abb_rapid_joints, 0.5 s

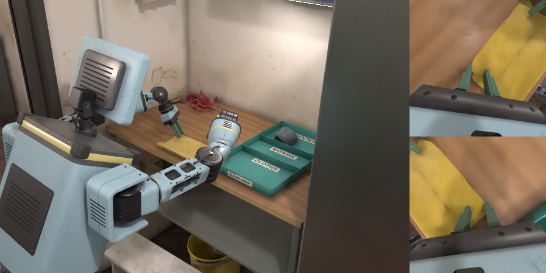R joints 115 9 -73 42 -89 74 -32, 721 -56 20, 19 42 -89, 88 -47 -3, 31. L joints 114 23 -74 51 -84 76 -37, 713 161 23, 18 -43 -89, -88 -47 4, 26. Torso joints 366. Base. Camera -555 -1113 969, 66 58 -47, 66 -75 0
T_ROB_R: MoveAbsJ [115.0,9.1,-73.4,41.7,-89.4,74.1,-31.8], vmax, fine, tool0;
T_ROB_R: g_MoveTo 31.1;
T_ROB_L: MoveAbsJ [114.5,23.2,-74.2,50.7,-84.5,76.3,-36.7], vmax, fine, tool0;
T_ROB_L: g_MoveTo 26.2;
Set_torso [366.4];
Set_base [0.0,0.0,0.0];

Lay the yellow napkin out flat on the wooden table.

T_ROB_R: MoveAbsJ [114.3,9.9,-73.7,44.0,-89.8,73.6,-30.4], vmax, fine, tool0;
T_ROB_L: MoveAbsJ [114.1,24.3,-74.3,53.4,-84.7,76.0,-35.2], vmax, fine, tool0;
Set_base [0.0,-0.2,0.0];
